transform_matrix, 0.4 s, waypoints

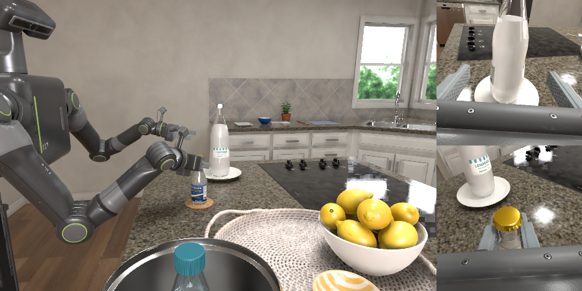R 599 9 1050, 61 72 -34, 76 -65 0, 25. L 579 321 1102, 95 -25 -17, -26 -97 0, 110. Camera 519 -894 1308, 15 97 -21, 99 -15 0
right matrix: 0.222 0.762 0.608 0.599 0.261 -0.647 0.716 0.009 0.940 0.000 -0.342 1.050; gripper: 0.025
left matrix: 0.168 -0.257 0.952 0.579 -0.041 -0.966 -0.254 0.321 0.985 0.003 -0.173 1.102; gripper: 0.110

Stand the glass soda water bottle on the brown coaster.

right matrix: 0.223 0.762 0.608 0.600 0.262 -0.647 0.716 0.008 0.939 0.000 -0.344 1.047; gripper: 0.065
left matrix: 0.164 -0.256 0.953 0.579 -0.042 -0.967 -0.253 0.320 0.986 0.001 -0.169 1.102
